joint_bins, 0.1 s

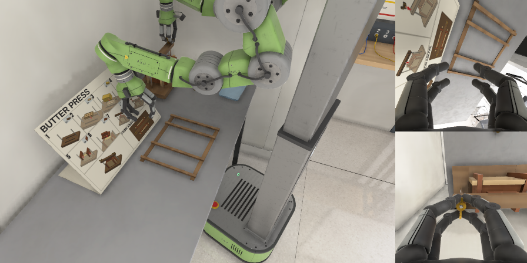R joints -6 37 20 45 135 127 34, 648 -142 169, 0 0 -100, -29 96 0, 0, tips 18 -5 146, 18 8 146, -18 5 145, -18 -8 145. L joints 20 -30 86 45 67 -157 84, 376 308 160, -27 -7 -96, -78 -57 26, 46, tips 18 30 146, 18 -31 147, -18 -31 146, -18 31 146. Torso joints 807. Base. Camera -200 742 819, 41 -54 -74, -79 -61 0

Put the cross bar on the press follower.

128 132 122 131 127 129 168 0 128 128 128 128 128 128 128 128 128 128 128 128 128 128 128 128 128 128 128 92 128 128 128 128 128 128 128 128 128 128 128 128 128 128 128 128
